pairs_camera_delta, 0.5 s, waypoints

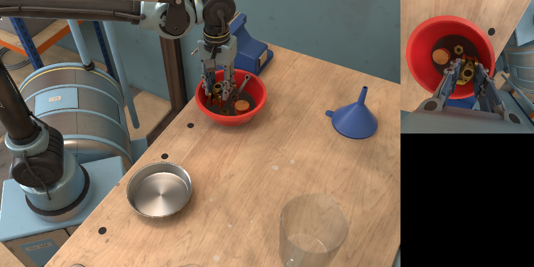R 50 -124 1097, 6 65 75, -91 -28 32, 36. Camera 1701, -7 -65 -76

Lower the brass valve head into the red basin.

position x=+0 y=+4 z=+5 grip=-36
